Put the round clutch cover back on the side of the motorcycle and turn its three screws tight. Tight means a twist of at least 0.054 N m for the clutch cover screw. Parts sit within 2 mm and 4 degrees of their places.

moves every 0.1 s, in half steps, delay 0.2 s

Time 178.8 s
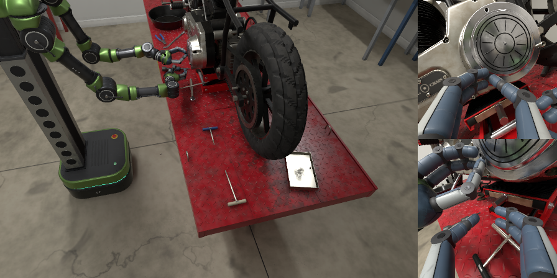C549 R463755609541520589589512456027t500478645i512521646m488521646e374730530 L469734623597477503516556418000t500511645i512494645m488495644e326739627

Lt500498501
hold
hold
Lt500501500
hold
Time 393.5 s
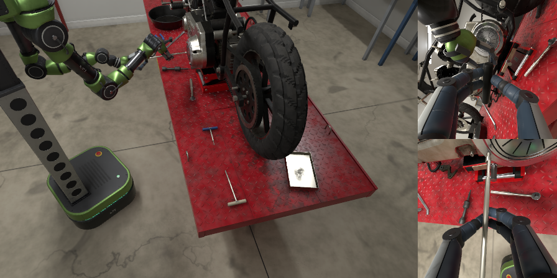C549 R447736617541584537537522410000t500494644i512506646m488504646e378716517 L411734605595492529514597480010t500514644i512487645m488487645e274724566

L504500500518498505500
hold
hold
L504496500503500499500
hold
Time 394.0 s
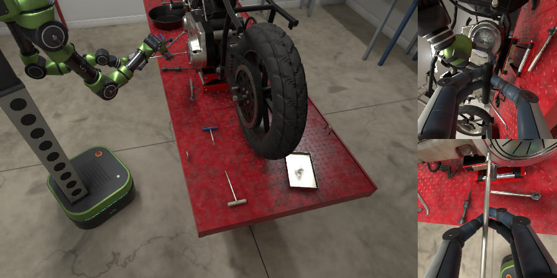C549 R447736617541584537537522410000t500494644i512506646m488504646e378716517 L412735605596492528510599494010t500514644i512487645m488487645e274724566

hold
L504498500t500480491i500517493m500518492
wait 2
R500498500 L500496500499500502500
R500496500501500503500 L497492498
R500492500 L495486497499500506500
R498490499500500504500 L495482497499500506500
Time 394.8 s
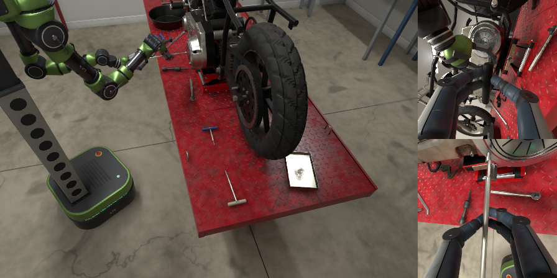C549 R447736617541584537537522410000t500494644i512506646m488504646e378716517 L412735605596492528510599495010t500514644i512487645m488487645e274724566

R498490499 L495478497498500508500
R498490499498500503500 L494478499498500508500
R498490499 L494476499498500508500
R499490497498500503500 L496476500499500511500t500481492m500517493
R499490497500500504500 L498476499
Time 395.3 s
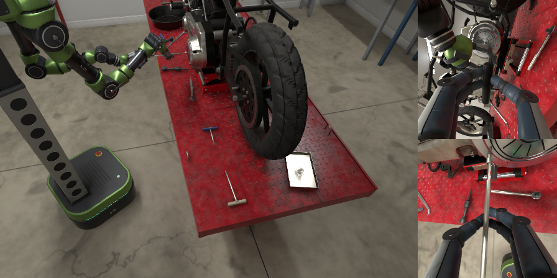C549 R447735618539585537536523410000t500494644i512506646m488504646e379716517 L411732604596496528506600494010t500514644i512487645m488487645e274724566

R499490497500500504500 L498476499499500511500
R498490499500500504500 L498476499498498508500t500482492i500516493m500516493
R498490499 L498476499497498510500i500515494m500515493
R500490500498500503500 L498476499498500508500t500483493i500514494
R501492498 L498478499498500508500t500484493
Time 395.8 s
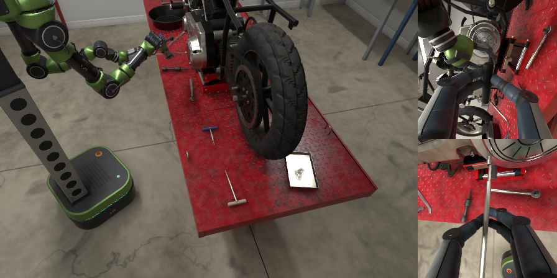C549 R447733617536586536536523409000t500494644i512506646m488504646e380715518 L411728605596503528499600492010t500514644i512487645m488487646e275724567

L498484499499500506500m500514493
R499496497499500502500 Lm500514494
L498494499
hold
hold
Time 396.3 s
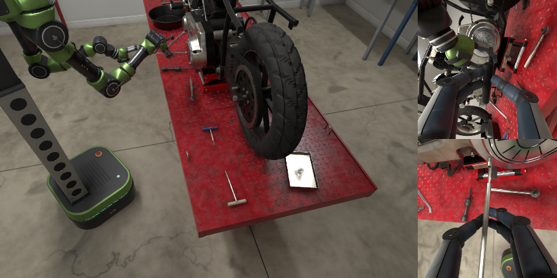C549 R448732617535587535535523409000t500494644i512506646m488504646e381714519 L411724605596508528494599491010t500514645i512487645m488487646e278724568

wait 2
R498500499
L500500500
R497502501 L500502500
hold
R497502501 L499502502
R497502501 L499502502
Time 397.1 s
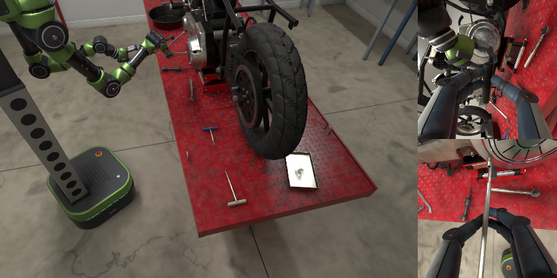C549 R448732618535587535535523409000t500494644i512506646m488504646e381714519 L411725605596508528494599491010t500514645i512487645m488487646e278724568

Lt500484494i500513495
hold
hold
R498498499
Lt500486494i500512495m500513494
Lm500512494
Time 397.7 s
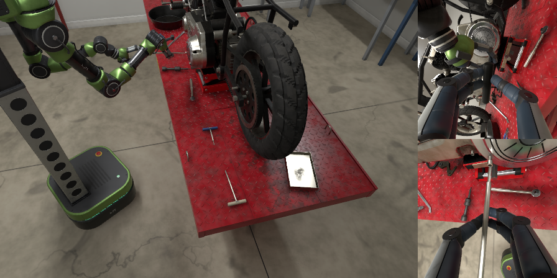C549 R448733618535587535535523409000t500494644i512506646m488504646e381714519 L411725605596508528494599491010t500514645i512486646m488487646e278724568

Lt500487495m500512495
Li500511496
hold
hold
Lm500511495
hold
L500498500t500488495
hold
hold
L501498498
hold
L501498498
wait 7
R498496499
L500500500
hold
L501498498
hold
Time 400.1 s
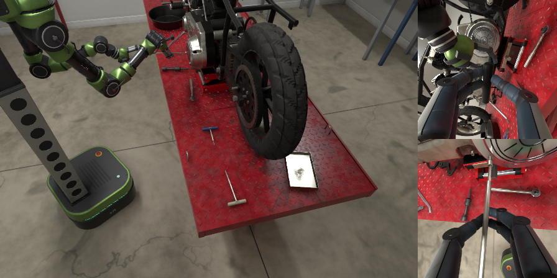C549 R448733618535587535535523409000t500494644i512506646m488504646e381714519 L412725605596508528494599491010t500514645i512486646m488487646e279724568

hold
Rm500498499
hold
Lt500487494
hold
hold
Lt500485494i500513495m500512495
Lt500484493i500514494m500513494
hold
hold
Lt500483493
R498496499 Lm500514494
hold
R497496498
R497496498
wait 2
R499496497
hold
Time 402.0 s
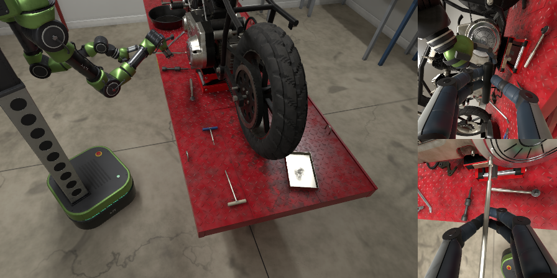C549 R447732618535587535535523409000t500494644i512506646m488504646e381714519 L412725605596508528494599491010t500514644i512487646m488487645e279724568

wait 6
R498496499
hold
hold
R498496499
hold
Lt500484493m500513495
hold
Ri500498499
hold
hold
hold
L500500500508502502500
L500500500516502504500
L500502500522504506500
L498502499525502505500
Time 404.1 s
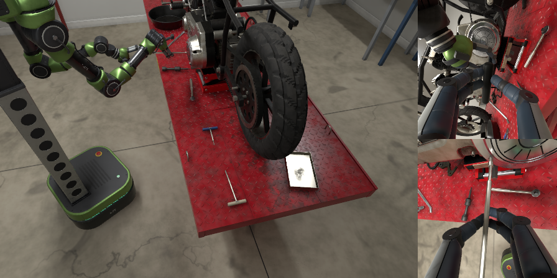C549 R447732618535587535535523409000t500494644i512506647m488504646e381714520 L412725605596508528494599492010t500514644i512487646m488487646e279724568

L498502499527502506500
L498502499527502506500
L498502499527502506500
L498502499525504505500
L498502499527504506500
